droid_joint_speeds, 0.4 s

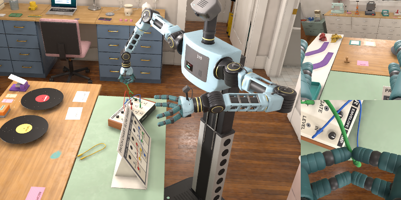R joints -7 107 -56 94 120 -31 13, 227 -579 197, -3 3 -100, 81 -58 -4, 0, tips 19 -7 110, 19 9 109, -19 6 109, -19 -5 109. L joints 75 99 -69 120 -61 15 -113, 545 328 631, 88 -45 -15, -45 -89 0, 112, tips 19 66 131, 19 -66 131, -19 -66 131, -19 66 131. Torso joints 933. Base. Camera 1134 1234 1374, -43 -72 -54, -86 50 2

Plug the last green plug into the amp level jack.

[0.02, 0.17, -0.22, 0.25, 0.18, 0.37, 0.35, 1.00, 0.000, 0.000, 0.000, 0.000, 0.000, 0.000, 0.000, 0.000, 0.000, 0.000, 0.000, 0.000, 0.00, 0.00, 0.00, 0.00, 0.00, 0.00, 0.00, 0.00, 0.000, 0.000, 0.000, 0.000, 0.000, 0.000, 0.000, 0.000, 0.000, 0.000, 0.000, 0.000, 0.000, 0.000, 0.000, 0.000]
